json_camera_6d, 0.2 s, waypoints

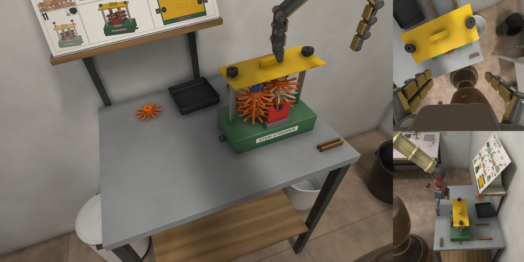R 232 -151 469, 11 70 70, 99 -7 -9, 132. Base. Camera 545, -11 -70 -71
{"arm": {"position": [0.232, -0.151, 0.469], "rotation": [0.008, -0.710, 0.704, 0.994, -0.073, -0.086], "gripper": 0.132}, "base": [0.000, 0.000, 0.000]}

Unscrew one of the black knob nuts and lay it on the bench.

{"arm": {"position": [0.237, -0.184, 0.471], "rotation": [0.466, -0.664, 0.585, 0.878, 0.268, -0.396], "gripper": 0.095}, "base": [0.000, 0.000, 0.000]}
